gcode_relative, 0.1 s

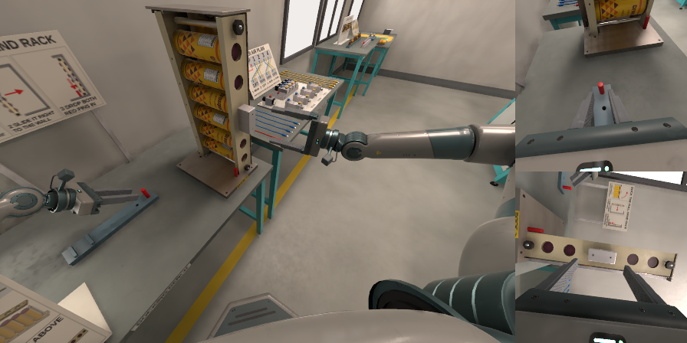R 626 -179 296, 60 80 0, 0 0 100, 110. L 607 380 79, 49 -51 -70, -72 -69 0, 34. Base. Camera 132 -16 624, 67 -14 -73, -21 -98 0

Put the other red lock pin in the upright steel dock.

T2 G91 G1 X4.7 Y-6.1 Z-6.9
